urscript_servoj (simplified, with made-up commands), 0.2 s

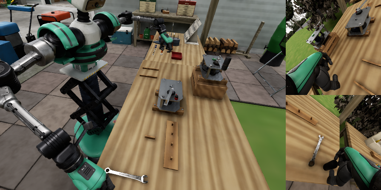R joints 66 83 -70 75 95 -43 -9, 521 -569 899, 0 0 -100, 100 -3 0, 21, tips 16 22 106, 17 72 108, 7 43 74, -10 40 66, -21 39 59. L joints 77 97 -65 118 94 -57 1, 445 375 1023, 0 0 -100, -94 34 0, 21, tips 17 -22 107, 17 -72 108, 6 -44 74, -10 -40 66, -22 -39 59. Torso joints 259. Base. Camera 707 -695 1447, -29 73 -62, 91 41 5
right: servoj([1.1482, 1.4461, -1.2179, 1.3166, 1.6510, -0.7490, -0.1602])
right: rq_move(199)
right: set_thumb([0.016, 0.022, 0.106])
right: set_index([0.017, 0.072, 0.108])
right: set_middle([0.007, 0.043, 0.074])
right: set_ring([-0.010, 0.040, 0.066])
right: set_little([-0.021, 0.039, 0.059])
left: servoj([1.3470, 1.6983, -1.1425, 2.0515, 1.6419, -0.9897, 0.0167])
left: rq_move(199)
left: set_thumb([0.017, -0.022, 0.107])
left: set_index([0.017, -0.072, 0.108])
left: set_middle([0.006, -0.044, 0.074])
left: set_ring([-0.010, -0.040, 0.066])
left: set_little([-0.022, -0.039, 0.059])
set_torso([0.259])
set_base([0.000, 0.000, 0.0000])

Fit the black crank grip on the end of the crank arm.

right: servoj([1.1441, 1.4434, -1.2193, 1.3127, 1.6531, -0.7431, -0.1629])
right: rq_move(198)
right: set_thumb([0.016, 0.021, 0.106])
right: set_index([0.017, 0.073, 0.108])
right: set_middle([0.007, 0.044, 0.073])
right: set_little([-0.022, 0.040, 0.059])
left: servoj([1.3470, 1.6974, -1.1422, 2.0513, 1.6411, -0.9903, 0.0175])
left: rq_move(200)
left: set_index([0.016, -0.072, 0.108])
left: set_little([-0.021, -0.039, 0.059])
